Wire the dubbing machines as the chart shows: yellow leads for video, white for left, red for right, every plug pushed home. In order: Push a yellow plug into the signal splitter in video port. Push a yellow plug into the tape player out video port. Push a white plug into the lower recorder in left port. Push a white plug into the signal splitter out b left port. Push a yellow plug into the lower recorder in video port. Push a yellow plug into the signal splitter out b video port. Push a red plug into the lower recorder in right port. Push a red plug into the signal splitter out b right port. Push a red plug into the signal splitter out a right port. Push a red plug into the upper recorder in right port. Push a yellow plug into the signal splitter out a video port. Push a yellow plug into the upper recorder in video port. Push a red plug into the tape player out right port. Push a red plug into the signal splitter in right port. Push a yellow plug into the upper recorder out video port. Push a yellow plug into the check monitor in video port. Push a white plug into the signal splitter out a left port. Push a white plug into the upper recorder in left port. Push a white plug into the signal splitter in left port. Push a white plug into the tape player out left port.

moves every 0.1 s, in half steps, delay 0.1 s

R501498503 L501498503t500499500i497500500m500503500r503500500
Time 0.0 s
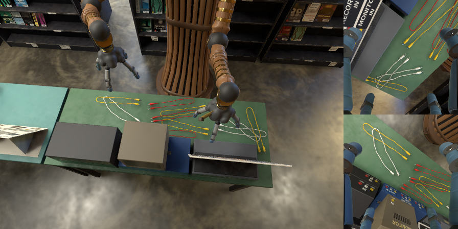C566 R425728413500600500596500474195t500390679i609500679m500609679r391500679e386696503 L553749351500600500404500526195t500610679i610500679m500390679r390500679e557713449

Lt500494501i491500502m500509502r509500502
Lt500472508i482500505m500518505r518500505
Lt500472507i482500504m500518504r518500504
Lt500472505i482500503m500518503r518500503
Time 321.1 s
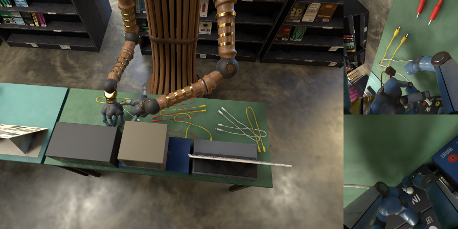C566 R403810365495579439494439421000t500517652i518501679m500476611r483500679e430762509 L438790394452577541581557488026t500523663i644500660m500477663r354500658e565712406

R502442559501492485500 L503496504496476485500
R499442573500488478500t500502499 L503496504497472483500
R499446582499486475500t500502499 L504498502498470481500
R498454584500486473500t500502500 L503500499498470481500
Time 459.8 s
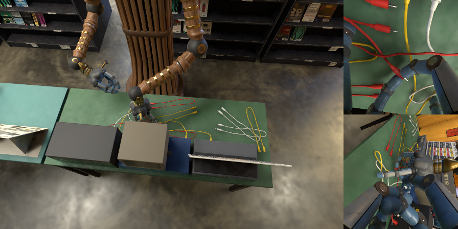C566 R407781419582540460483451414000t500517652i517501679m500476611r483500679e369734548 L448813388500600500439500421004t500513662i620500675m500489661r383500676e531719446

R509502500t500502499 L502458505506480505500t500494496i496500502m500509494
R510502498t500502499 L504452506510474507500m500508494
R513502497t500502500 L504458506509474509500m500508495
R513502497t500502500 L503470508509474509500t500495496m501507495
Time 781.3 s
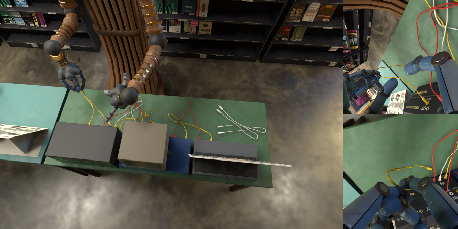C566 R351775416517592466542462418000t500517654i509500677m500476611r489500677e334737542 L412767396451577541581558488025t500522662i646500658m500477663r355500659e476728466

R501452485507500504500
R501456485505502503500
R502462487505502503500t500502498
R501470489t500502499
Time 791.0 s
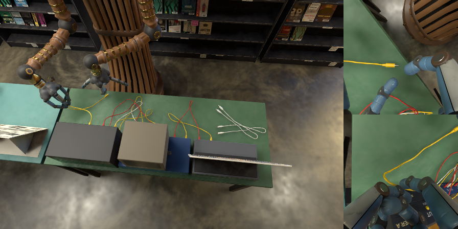C566 R328790397543586474574450455000t500516654i509500677m500476611r489500677e329740514 L382801435496600505490495599025t500522662i646500657m500477663r354500657e466738496

Rt500503496 L503502499497466496500
L503500499497464496500
L502500496497464496500
L502500496499466497500
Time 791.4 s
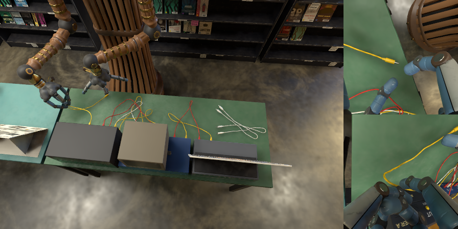C566 R328790397543586474574450455000t500517652i509500677m500476611r489500677e329740514 L382801435498600502463497593025t500522662i646500657m500477663r354500657e466738497

Rt500502499 L503500499498468499500e498500499
L503500499496470498500
Rt500502499 L504500497497474496500
Rt500502499 L503500499499478497500
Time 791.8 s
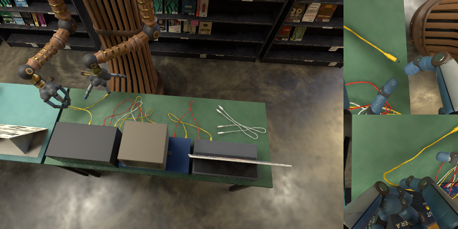C566 R328790397543586474574450455000t500517653i509500677m500476611r489500677e329740514 L382802434500600500441499581025t500522662i646500657m500477663r354500657e465738497

Rt500502500 L500500500500486500500
Rt500502500
hold
Rt500504495
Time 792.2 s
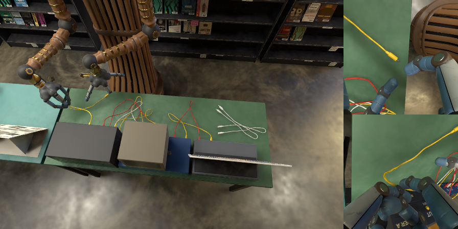C566 R328790397543586474574450455000t500515656i509500677m500476611r489500677e329740514 L382802433500600501435500576025t500522662i646500657m500477663r354500657e463739498

hold
Rt500504494 L500506500498498499500
L499518497498492499500
L497530492500488500500
L495540488499486502500
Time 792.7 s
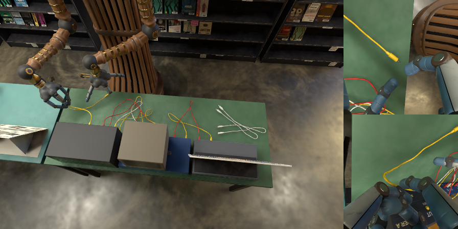C566 R328790397543586474574450455000t500517652i509500677m500476611r489500677e329740514 L382804433501600500433500574025t500522662i646500657m500477663r354500657e463739498

L492544489499484502500
Rt500502499 L490542488500484500500
L491534491498488499500
Rt500502499 L496526498497494501500
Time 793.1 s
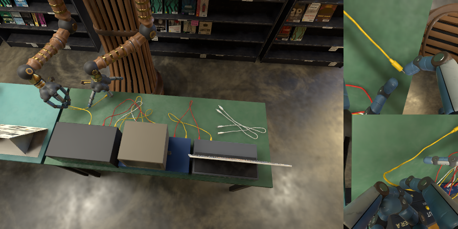C566 R328790397543586474574450455000t500517652i509500677m500476611r489500677e329740514 L380813430500600501424500565025t500522662i646500657m500477663r354500657e457739499

Rt500502499 L502520501
Rt500502500 L503516499
Rt500502500 L503510499
Rt500503498 L502504501
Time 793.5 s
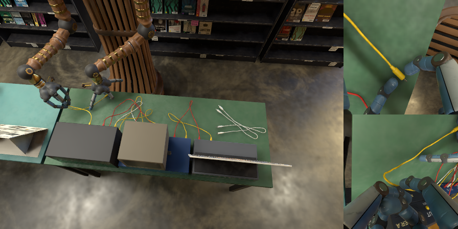C566 R328790397543586474574450455000t500516655i510500677m500476611r489500677e329740514 L380819429500600500423500563025t500522662i646500657m500477663r354500657e456739499

Rt500504495
Lt500501501
Rt500504495
Rt500503496 Lt500496501m501505501
Lt500490501m500510501
Lt500498499i499500501m500503498r501500502
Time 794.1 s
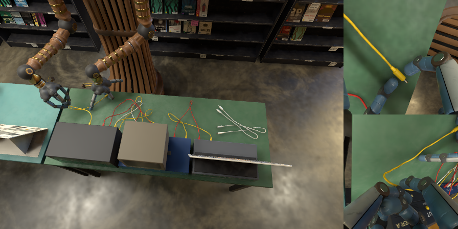C566 R328790397543586474574450455000t500517653i510500677m500476611r489500677e329740514 L380819429500600500423500563023t500521662i646500657m500479662r354500657e456739499

Lt500495497i493500506m500508495r506500505
Rt500502498 Lt500493495m500512492r507500506
Rt500502499 Li492500506m500511495r511500509
Li492500506r507500505
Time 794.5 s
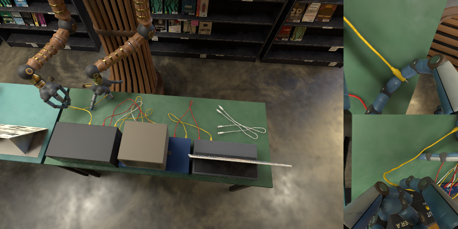C566 R328790397543586474574450455000t500517652i510500677m500476611r489500677e329740514 L380819429500600500423500563006t500514660i641500661m500488659r361500664e456739499

Rt500502500 Lt500495497i492500506r505500503
Li492500506r502500501
Rt500502500 Lt500494496i492500506m500508494r499500499
Rt500502498
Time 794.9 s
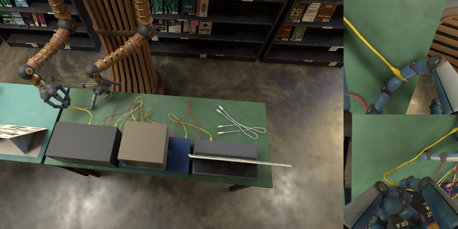C566 R328790397543586474574450455000t500516655i509500677m500476611r489500677e329740514 L380819429500600499423500563005t500513661i637500665m500488660r374500673e457739499

Rt500504495 L503496504
L503490504i492500505
Rt500504495 L503484504i492500505r495500497
Rt500503496 L501482503i492500505
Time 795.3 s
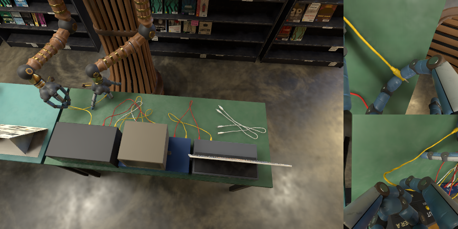C566 R328790397543586474574450455000t500516654i510500677m500476611r489500677e329740514 L380818429500600499423500563005t500513661i633500668m500488660r376500674e457739499

L500480504i492500505
L500480504i492500505
L502486505
Rt500502499
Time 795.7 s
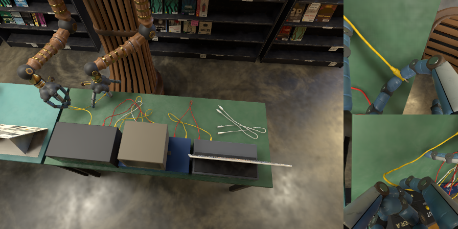C566 R328790397543586474574450455000t500517652i509500677m500476611r489500677e329740514 L380814429500600499423500563005t500513661i623500674m500488660r371500671e458739499

hold
Rt500502499
Rt500502499 L502498501
Rt500502500i508500502r494500502
Rt500502500
Rt500503498
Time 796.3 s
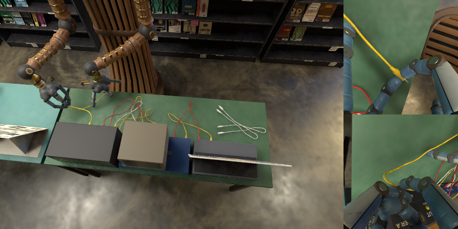C566 R328790397543586474574450455000t500516655i510500677m500476611r489500677e329740514 L380813430500600500423500563005t500513661i620500676m500488660r371500671e458739499

Rt500504495
hold
Rt500504495
Rt500503496
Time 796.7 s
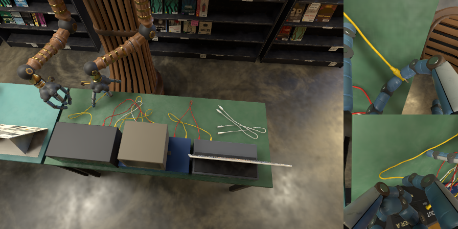C566 R328790397543586474574450455000t500516654i517500679m500476611r483500679e329740514 L380813430500600500423500563005t500513661i620500676m500488660r371500671e458739499

hold
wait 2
R497484505t500502498 L502470496
R491468509t500502499 L500442491e476502508
R484458510 L499434488501506498500
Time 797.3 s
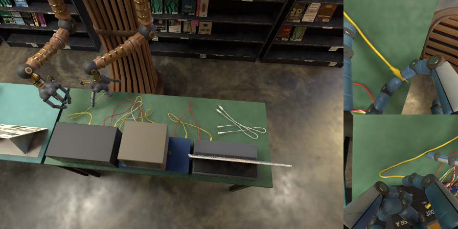C566 R327788397543586474574450455000t500517652i517500679m500476611r483500679e329740514 L380809429500600500423500563005t500513661i620500676m500488660r371500671e458739499

R481452511t500502500 L498438486501514498500
R486450511501502498500 L501450485500522496500
R491454513503504495500t500502500 L505462485500528496500
R499464515505506489500t500502498 L507470486500530496500
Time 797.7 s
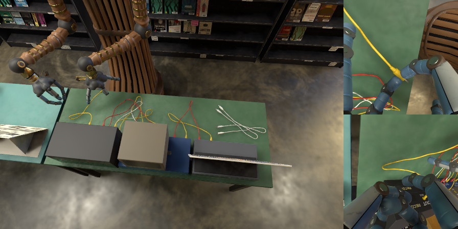C566 R324778400543586473573449454000t500516655i517500679m500476611r483500679e329740514 L380797425501600500432501573005t500513661i620500676m500488660r371500671e451740500

R506472514507508486500t500504495 L511472483500532496500
R509478513508510484500 L513474484500532496500
R510480516506510483500t500504495 L515476483500530496500
R513480520506510483500 L518476482500530496500
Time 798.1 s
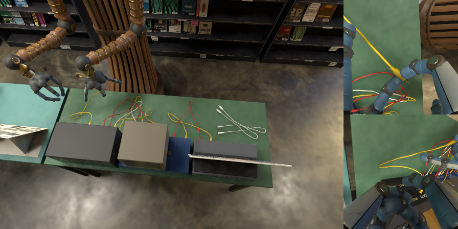C566 R325772402551582474564444446000t500517653i517500679m500476611r483500679e328740514 L382791421504600500452502587005t500513661i620500676m500488660r371500671e444739502

R514482521508510484500 L518476482500532496500
R516484521508510484500 L519478480500532496500
R517484524506510483500 L521480479500530496500
R519484525506510483500t500502498 L522482482500530496500
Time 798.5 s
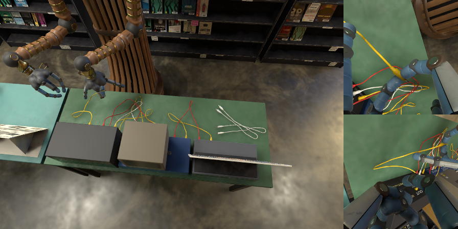C566 R328768407558577474552441438000t500517652i517500679m500476611r483500679e329740516 L386786416507600499474502597005t500513661i620500676m500488660r371500671e437739502

R522484527508510484500t500502499 L521484484500532496500
R522484527508510484500 L521486484500532496500
R524486528506510483500t500502499 L519486485500530496500
R525486526506510483500t500502500 L518486487500530496500e477496502
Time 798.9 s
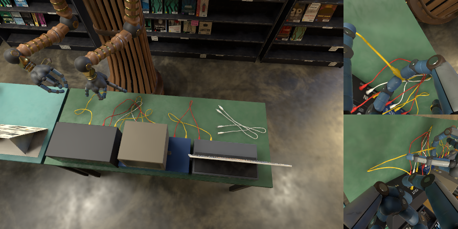C566 R332765412565571473539439431000t500517654i517500679m500476611r483500679e330740522 L390783412509600498499502600005t500513661i620500676m500488660r371500671e434738502

R526486524506510483500 L517488488500530496500
R525488526506510483500 L514490489500530496500e481496502
R528490525506510483500t500504495 L513490491500532496500
R530492524508510484500 L508490493500532496500e486496502
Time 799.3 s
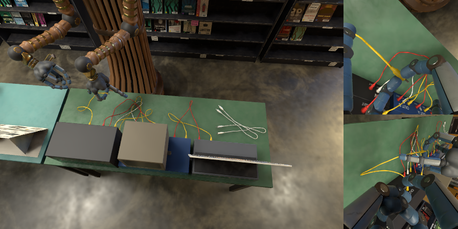C566 R338762418571564471525438425000t500515656i517500679m500476611r483500679e332740528 L394780409511599496523501597005t500513661i620500676m500488660r371500671e430738502

R531490522508510484500t500504494 L509492491499530497500
R531492522506510483500 L505494494495528502500
R530494521505510485500 L506494496490526506500
R530494520505510485500 L506494496487524512500
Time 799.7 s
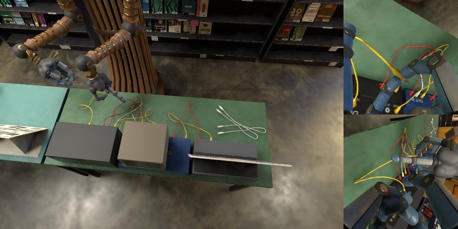C566 R344760422576557469512441420000t500517652i517500679m500476611r483500679e335739536 L394779407510599491545503589005t500513661i620500676m500488660r371500671e432738502

R530492517506510483500 L507494495487522518500
R529494514506510483500t500502499 L506496496486522520500
R530496511506510483500 L506496496486522520500e626494476
R530496508506510483500t500502499 L506496496486524520500
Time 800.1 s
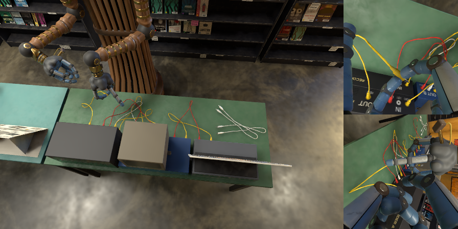C566 R351759425580549466498444417000t500517653i517500679m500476611r483500679e338737542 L395778405497598480558518579005t500513661i620500676m500488660r371500671e456739499

R526498506508512484500t500502499 L504496497486524520500
R528498503507510486500t500502500 L503494499487524518500
R530500497504508487500t500502500 L504496500487522518500
R540508491502506492500t500502498 L503496499486522520500
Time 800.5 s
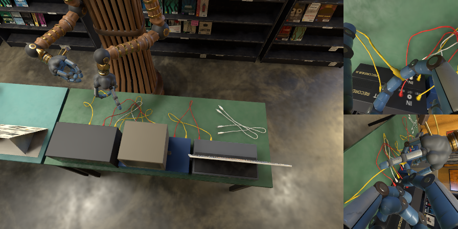C566 R357758425582542462486450414000t500516656i517500679m500476611r483500679e340736547 L395777404481594471568534565005t500513661i620500676m500488660r371500671e478736496

R549516487t500504495 L505498498486524520500e592466495
R551520483t500504494 L504496500486524520500e597458486
R549524482t500504495 L504496500486524520500
R547526481t500503496 L503498499487524521500
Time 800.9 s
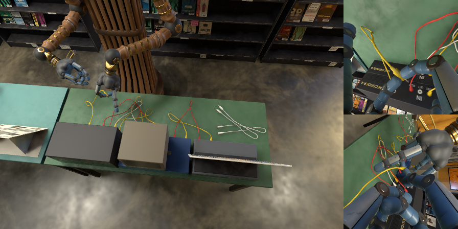C566 R368762422583540461483451414000t500517653i517500679m500476611r483500679e341736549 L395776403464587466573549547005t500513661i620500676m500488660r371500671e497729494

R546526480 L503498499486522520500
R546526480 L502498501486522520500
R543524481 L504500502487524518500
R535520484t500502499 L504500500487522518500
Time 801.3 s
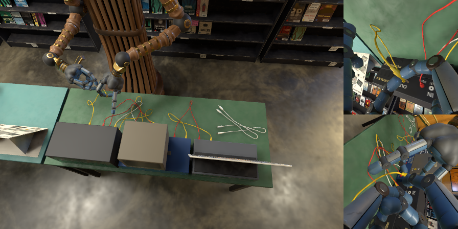C566 R378768417583540461483451414000t500517652i517500679m500476611r483500679e340736547 L395775402447577465572563528005t500513661i620500676m500488660r371500671e511722494

R525516486 L502500501487518516500
R519512489t500502499 L502500501489516513500
R517508493t500502499 L502500501493512510500
R509504496t500502500
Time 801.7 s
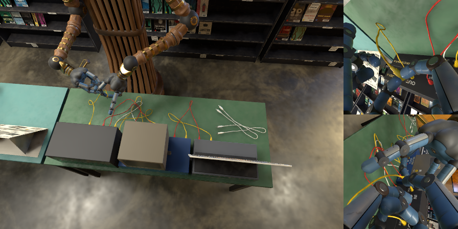C566 R384772413583540461483451414000t500517653i517500679m500476611r483500679e340737545 L395775402435568467569572513005t500513661i620500676m500488660r371500671e520714491

R500500500t500502500 L499498502
hold
Rt500504495
hold
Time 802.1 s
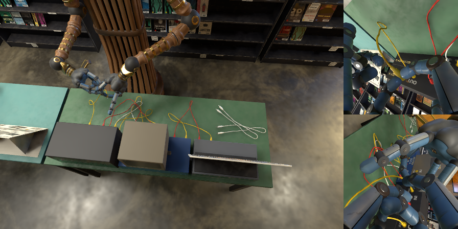C566 R385772413583540461483451414000t500515656i517500679m500476611r483500679e340737544 L395775402433567467567573511005t500513661i620500676m500488660r371500671e522712490

Rt500504494
hold
R496498503
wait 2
Rt500502498
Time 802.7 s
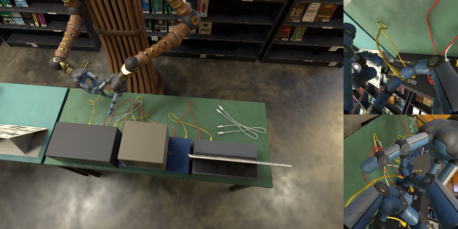C566 R385772413583540460483451415000t500517652i517500679m500476611r483500679e340737544 L395775402433567467567573512005t500513661i620500676m500488660r371500671e522712490

Rt500502499
R504502500
R517504497501504498500t500502500
R526506493501506498500t500502500
R529508492t500502500
R527508491500504500500t500503498
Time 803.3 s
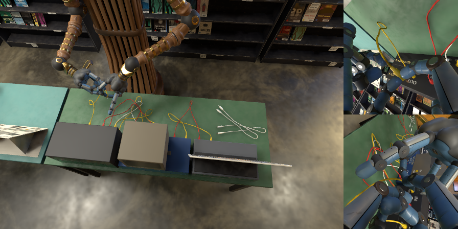C566 R388773412582540459481452415000t500516655i517500679m500476611r483500679e340737544 L395775402433567467567573512005t500513661i620500676m500488660r371500671e522712490

R521508490t500504495
R513504493
Rt500504494
hold
